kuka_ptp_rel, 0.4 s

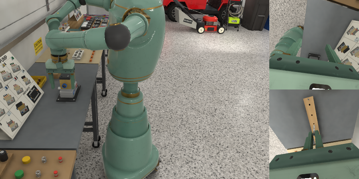R joints 101 52 -121 98 -110 75 -55, 457 -311 998, 0 0 -100, 98 -20 0, 9. L joints 106 66 -113 115 -118 92 -81, 399 328 1070, 0 0 -100, 98 -21 0, 77. Torso joints 439. Base. Camera 331 1276 1567, -24 -84 -49, -97 25 4

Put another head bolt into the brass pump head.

R: PTP_REL {A1 6.53, A2 0.02, A3 -0.57, A4 3.63, A5 1.50, A6 4.83, A7 -9.53}
R: GRIP(0.0)
L: PTP_REL {A1 0.08, A2 -0.04, A3 -0.08, A4 -0.09, A5 0.08, A6 -0.03, A7 -0.06}
